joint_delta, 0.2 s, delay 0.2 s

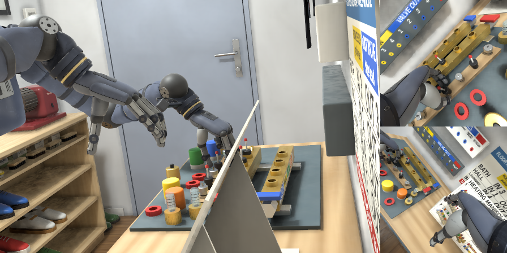R joints 67 66 -61 134 -121 79 -127, 458 -218 214, 0 0 -100, 98 20 0, 96, tips 15 -12 123, 21 106 124, 4 106 125, -13 107 122, -28 104 102. L joints 35 32 -40 101 34 -72 21, 575 148 52, 0 0 -100, -94 35 0, 32, tips 15 -23 124, 24 -70 125, 6 -71 125, -10 -40 66, -21 -39 60. Torso joints 755. Base. Camera 688 -990 399, -15 97 -21, 98 12 -14

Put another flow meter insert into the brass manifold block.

Rt500500500 L498500500500499502500492t500495500i500504500m500504500r500500500l500500499 B500500500
